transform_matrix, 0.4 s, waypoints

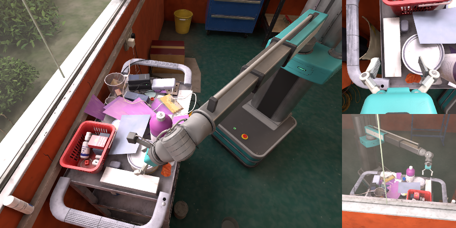R 1060 26 917, 42 -48 -78, -76 -65 -1, 70. Camera 1161 299 1505, -41 -48 -77, -78 62 2
matrix: 0.500 -0.760 0.415 1.060 -0.593 -0.650 -0.475 0.026 0.631 -0.008 -0.776 0.917; gripper: 0.070

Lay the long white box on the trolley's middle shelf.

matrix: 0.459 -0.760 0.459 1.039 -0.542 -0.649 -0.533 0.092 0.704 -0.005 -0.711 0.930
